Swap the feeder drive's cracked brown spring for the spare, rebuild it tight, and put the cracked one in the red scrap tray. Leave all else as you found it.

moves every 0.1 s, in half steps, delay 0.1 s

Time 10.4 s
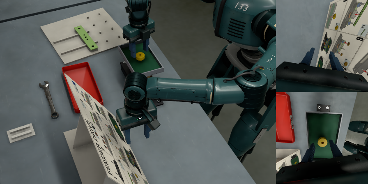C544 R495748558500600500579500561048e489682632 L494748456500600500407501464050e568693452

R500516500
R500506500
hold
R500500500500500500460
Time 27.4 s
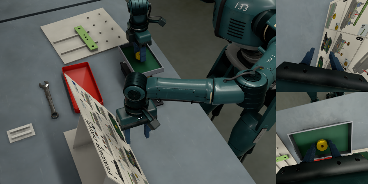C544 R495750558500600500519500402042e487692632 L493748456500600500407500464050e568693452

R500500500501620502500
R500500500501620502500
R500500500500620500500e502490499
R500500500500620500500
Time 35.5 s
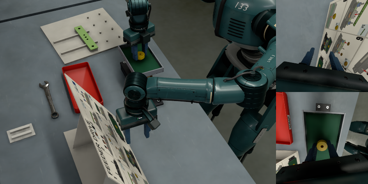C544 R495750558500600500579500561032e489683632 L493748456500600500407500464050e568693452

R499500498500450500500
R499498498498406501500
R500498500498384501500
R500498500498380501500e499506504
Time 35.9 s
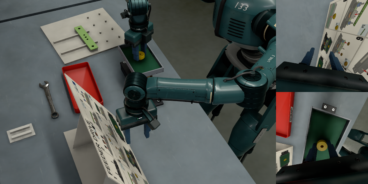C544 R495750558500600500545499589032e488685632 L493748456500600500407501464050e568693452

R500498500498380501500
R500500500498378499500
R500500500498380499500
R500500500498380499500e499506504
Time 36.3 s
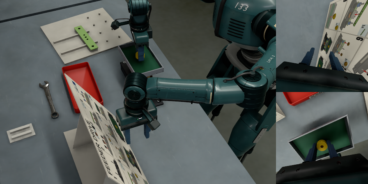C544 R495750558500600501460499592032e488687632 L494748456500600500407501464050e568693452

R500500500498380499500
R500500500498380499500
R500500500498380499500
R500500500497380497500e500508506
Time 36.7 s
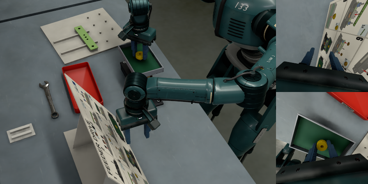C544 R495749558499600501404499529032e488689632 L494748456500600500407500464050e568693452

R500500500497380497500
R500500500499380498500
R498500501499380498500
R498500501499378498500e500500500
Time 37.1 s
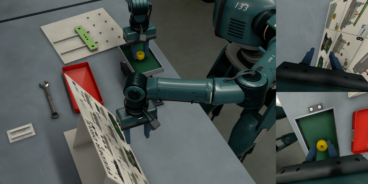C544 R496749558499600500416499445032e488691632 L494748456500600500407501464050e568693452

R498500501500380500500
R498500501500380500500
R498498501500380500500
R498498501498380501500
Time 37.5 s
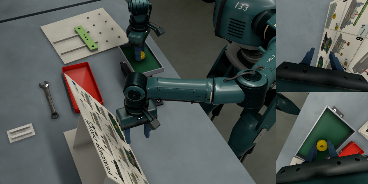C544 R496749558500600500488500401032e487691632 L494748456500600500407500464050e568693452

R498496501498378499500e501502502
R498496501498380499500
R500496500498380499500
R500498500498388501500
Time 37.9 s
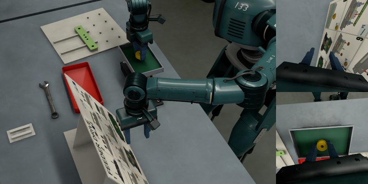C544 R496749558501600499568499427032e487693633 L494748456500600500407500464050e568693452

R499498498501428502500
R499500498501472502500
R500500500500494500500
R500500500
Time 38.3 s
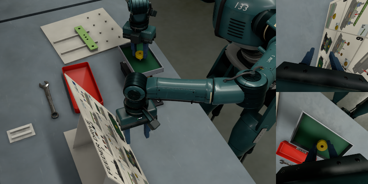C544 R496749558500600500593500462032e487693632 L494748456500600500407500464050e568693452

hold
R500496500
R500482500500504500500
R497468503500510500500
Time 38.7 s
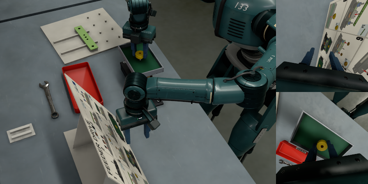C544 R496748558500600500593500462032e487693633 L493748456500600500407500464050e568693452

R477466515500532500500e507478515
R456472528500558500500e510480526
R437482540502582499500
R423492550502596499500
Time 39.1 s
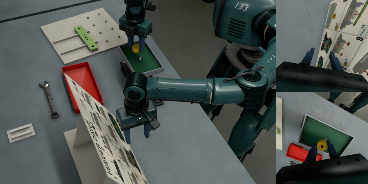C544 R489741562500600500577500436032e489690638 L494748456500600500407500464050e568693452

R418498554502600499500
R418502554501600502500
R418510552501602502500e511502530
R421520551502602501500e510502526
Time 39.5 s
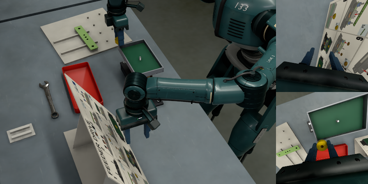C544 R472741573500600500515500401032e492691646 L493748456500600500407500464050e568693452

R437544540502600499500
R456570528502600499500
R477590515501600502500
R492596507501598502500
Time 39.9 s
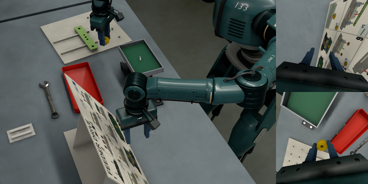C544 R460752580501600500444501417032e492695648 L493748456500600500407500464050e568693452

R500596500501586502500
R502594499500570500500
R502582499500542500500e495524489
R500568500 Le500496500
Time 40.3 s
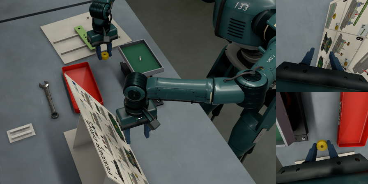C544 R460772581500600500408500461032e491702647 L494748456500600500407500464050e568693452

R499544498e498514492
R502528499
R501516502
R500506500
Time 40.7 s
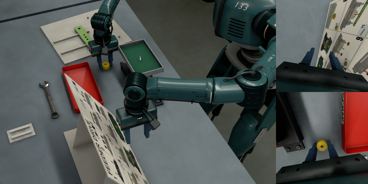C544 R460781580500600500407500463032e491704646 L494748456500600500407500464050e568693452

hold
hold
R501506502500500500516
hold
hold
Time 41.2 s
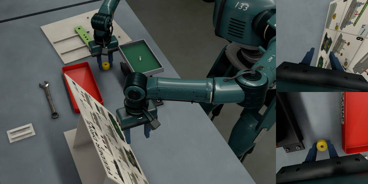C544 R460781581500600500407500463041e491705646 L494748456500600500407500464050e568693452

hold
R500488500
R499470498
R499444498500500500477
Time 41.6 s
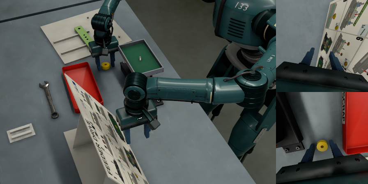C544 R460780581500600500407500463048e491704646 L493748456500600500407501464050e568693452

R500418500
R504402499
R509396495
R520398492
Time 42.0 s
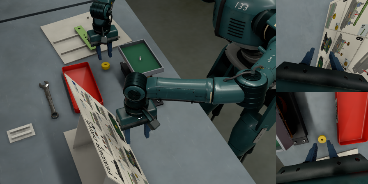C544 R460762580500600500407499463025e492697648 L493748456500600500407500464050e568693452

R534406488
R552426480e504464501
R569456473
R584480468
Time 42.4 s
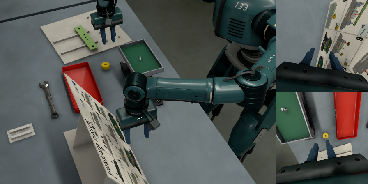C544 R469745577499600499407499463025e493690649 L494748456500600500407501464050e568693452

R594494465
R597500462
R599500462
R593500463
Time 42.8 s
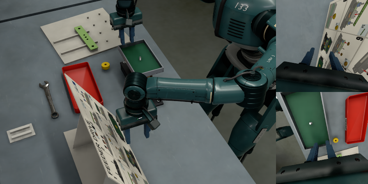C544 R489743570499600500407499463025e491689644 L493748456500600500407500464050e568693452

R582502469
R565504474
R551508481
R532518488
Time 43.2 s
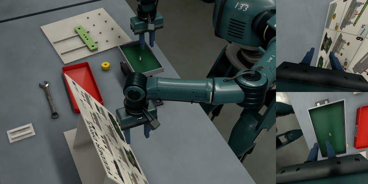C544 R505744563499600500407499463025e489688637 L494748456500600500407501464050e568693452

R513534496
R502540499e498512492
R500534500
R500520500
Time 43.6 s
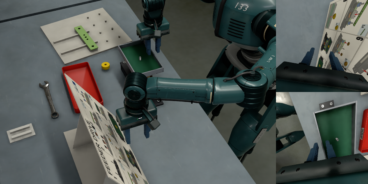C544 R508751563500600500407500463025e488690635 L493748456500600500407500464050e568693452

hold
R500502500
R500500500500500500475
hold
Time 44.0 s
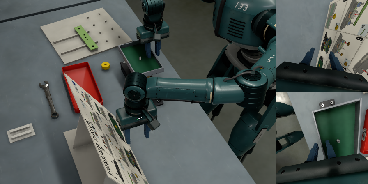C544 R508753563500600500407500463025e488691635 L494748456500600500407501464050e568693452

hold
hold
hold
hold
